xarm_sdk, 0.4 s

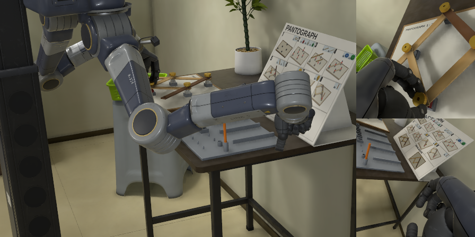R 360 -522 134, 6 30 -95, 70 67 26, 16, tips 18 25 107, 17 68 108, 6 43 74, -10 40 66, -22 39 60. L 419 361 66, 0 0 -100, -82 -57 0, 16, tips 15 -30 124, 24 -61 125, 5 -61 125, -10 -40 61, -21 -41 55. Base. Camera -366 -1539 629, 40 86 -33, 90 -44 -6
right.set_servo_cartesian([359.5, -522.2, 133.6, 164.9, -9.8, 136.3])
right.set_gripper_position(139)
right.move_thumb(17.6, 25.0, 106.7)
right.move_index(17.3, 68.3, 108.3)
right.move_middle(5.7, 43.2, 74.3)
right.move_ring(-9.8, 39.8, 65.6)
right.move_little(-21.7, 38.6, 60.0)
left.set_servo_cartesian([419.4, 361.5, 65.8, -180.0, 0.2, -55.4])
left.set_gripper_position(142)
left.move_thumb(14.9, -29.6, 123.9)
left.move_index(24.1, -60.7, 125.4)
left.move_middle(5.5, -60.6, 124.9)
left.move_ring(-9.6, -40.1, 60.6)
left.move_little(-20.9, -40.6, 54.5)
base.move(0.0, 0.0, 0.0)

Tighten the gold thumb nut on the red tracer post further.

right.set_servo_cartesian([359.4, -522.1, 133.7, 165.0, -9.8, 136.3])
right.set_gripper_position(143)
right.move_thumb(17.6, 24.9, 106.7)
right.move_index(17.3, 68.3, 108.2)
right.move_middle(5.7, 43.2, 74.4)
right.move_ring(-9.9, 39.7, 64.9)
right.move_little(-21.2, 39.3, 59.6)
left.set_servo_cartesian([419.6, 362.0, 66.2, -180.3, 0.0, -77.6])
left.set_gripper_position(12)
left.move_thumb(18.1, -58.0, 112.9)
left.move_index(21.1, -45.1, 119.6)
left.move_middle(5.2, -47.5, 119.0)
left.move_ring(-9.7, -41.1, 57.6)
left.move_little(-21.4, -41.8, 51.6)
